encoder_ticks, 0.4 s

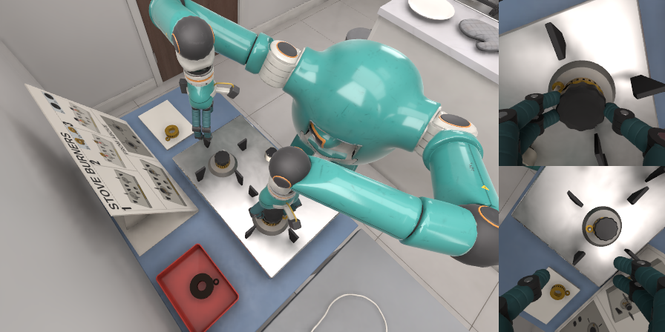R joints 133 101 -64 124 124 -107 31, 365 -294 188, 0 0 -100, 88 47 0, 72, tips 0 -45 145, 12 44 146, -12 44 147. L joints 140 41 -83 97 -68 87 47, 448 -36 99, 0 0 -100, 78 -62 0, 46, tips 0 32 145, 12 -31 146, -12 -31 146. Torso joints 329. Base. Camera 674 5 721, -43 -23 -88, -54 84 4
3558,3200,1314,3459,3457,826,2402,72,0,-45,145,12,44,146,-12,44,147,3643,2510,1099,3148,1273,3039,2583,46,0,32,145,12,-31,146,-12,-31,146,329,0,0,2048

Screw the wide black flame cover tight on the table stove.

3557,3200,1314,3460,3457,827,2402,72,0,-45,145,12,44,146,-12,44,147,3592,2505,1168,3153,1231,3086,1989,31,0,9,138,12,-13,142,-12,-12,141,330,0,0,2048
